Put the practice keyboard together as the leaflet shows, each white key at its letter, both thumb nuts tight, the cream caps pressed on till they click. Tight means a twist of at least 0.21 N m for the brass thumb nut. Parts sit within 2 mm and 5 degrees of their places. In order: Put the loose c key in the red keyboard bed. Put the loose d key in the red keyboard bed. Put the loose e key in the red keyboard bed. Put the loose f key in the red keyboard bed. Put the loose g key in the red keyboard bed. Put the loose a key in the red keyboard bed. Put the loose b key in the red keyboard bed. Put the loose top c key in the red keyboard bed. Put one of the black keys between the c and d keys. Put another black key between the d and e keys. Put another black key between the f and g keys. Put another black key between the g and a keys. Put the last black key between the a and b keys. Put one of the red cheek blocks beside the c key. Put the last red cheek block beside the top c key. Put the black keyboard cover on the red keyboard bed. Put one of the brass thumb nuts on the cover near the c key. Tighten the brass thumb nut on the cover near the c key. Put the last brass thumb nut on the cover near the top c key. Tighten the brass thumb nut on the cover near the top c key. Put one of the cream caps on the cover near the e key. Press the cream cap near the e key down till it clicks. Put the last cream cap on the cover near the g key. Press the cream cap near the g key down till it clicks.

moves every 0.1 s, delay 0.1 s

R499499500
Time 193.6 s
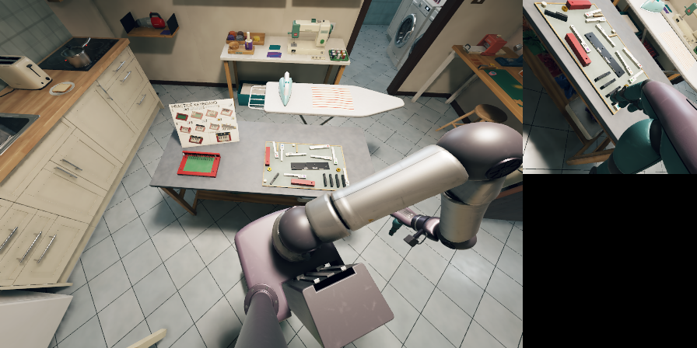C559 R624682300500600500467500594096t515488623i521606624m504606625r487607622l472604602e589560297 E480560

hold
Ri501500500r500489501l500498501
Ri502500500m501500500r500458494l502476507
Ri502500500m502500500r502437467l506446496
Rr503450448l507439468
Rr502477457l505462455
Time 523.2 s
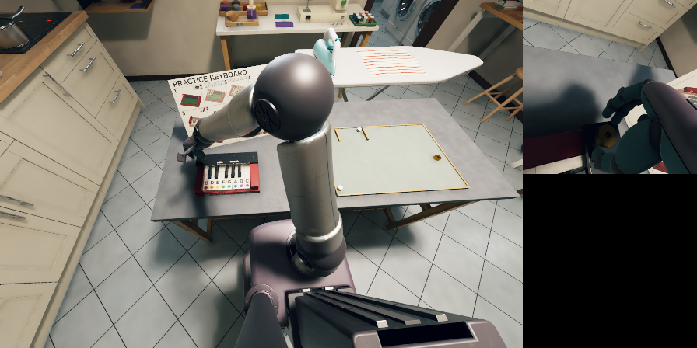C560 R435647356501600499412501548041t515519624i523575625m506574625r490540566l478539559e510536303 E496560

R499497499500443502500
R500497500500434502500
R501497500500430503500
R502498500500428502500
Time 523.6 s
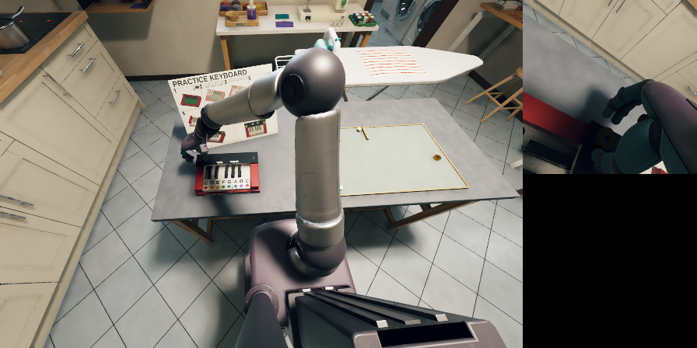C560 R434646356500600499401500483041t515519624i523575625m506574625r490540566l478539559e519545321 E496560

R502499500500428502500
R503499500500428501500
R503500500500428501500
R503500500500428501500
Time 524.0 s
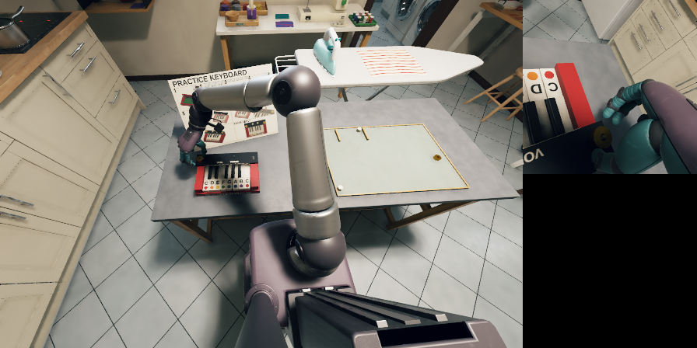C560 R434646356499600499444499417041t515519624i523575625m506574625r490540566l478539559e513560334 E496560

R503500500500428501500
R503500500500428500500
R503500500501430500500t500503501i500498501m500497501
R502499500501448499500t500511501i500489501m500489501
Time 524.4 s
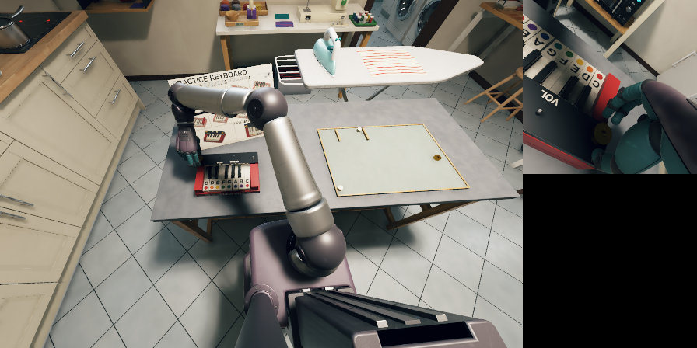C560 R435646356498600499512499401041t515519624i523575625m506574625r490540566l478539559e502571337 E496560

Rt500511500m500489500
Rt500504499i500497499m500497499
R501499500500498499500t501513497i500494498m500494498r500500498l501500499
R501499499t502522493i499490496m500491496r500500497l501500497
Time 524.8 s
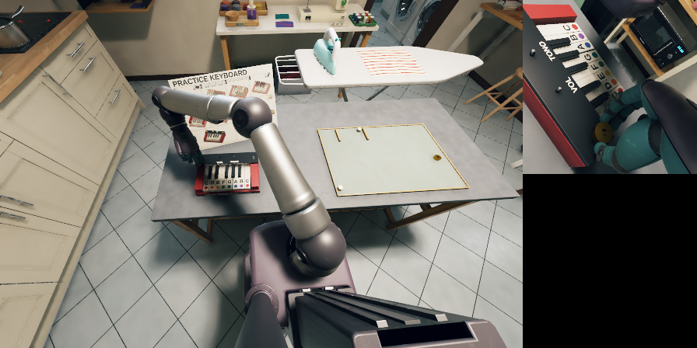C560 R435646356499600499545499411022t515528624i523566625m506565625r490540565l478539559e493576335 E496560

Rt502522493i499489497m500490496
R502499499500507500500t503520493r500500497l501500497
R502499499500516500500r500500497
R501499499500530500500t503521493i498489497m499492497l501501498
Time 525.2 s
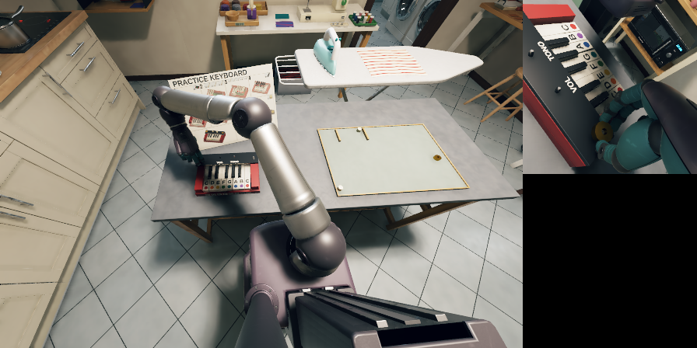C560 R435646356499600499542499409018t514530624i524565625m506562624r490540562l479539556e493576335 E496560

R501499499500542500500t504522492m499491497r500500497l500500498e526484505
R501499498500550500500
R501499498499554500500t504520493i498490497m500493497r500501497l500500498
R501499498499555500500t504518494i499491498m500495498l500501498
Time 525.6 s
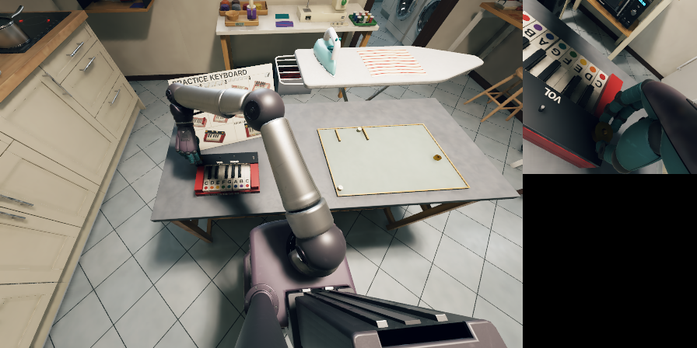C560 R435646356499600500490500401018t514530624i524564625m506561624r490540559l479539553e504569337 E496560

R501499498499556500500t504518495i499492498
R501499498499556500500t504517495i499493498m500496499r500501499l500501499
R500499497499556500500t504516495m500497499l500501499
R500499497499556500500i499495498m500498499r499501499
